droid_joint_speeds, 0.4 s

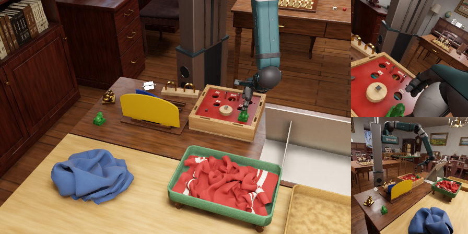R joints 39 86 65 71 -158, 363 -281 144, -23 -11 -97, -55 84 4, 52, tips 15 13 124, 21 80 125, 4 80 125. Torso joints 936. Base. Camera 1001 -1235 972, -57 53 -62, 71 71 -5

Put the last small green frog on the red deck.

[0.01, 0.01, -0.03, -0.01, 0.27, 0.56, 0.001, 0.026, -0.003, 0.000, -0.013, -0.001, 0.000, -0.008, -0.001, 0.000, 0.000, 0.000, 0.000]
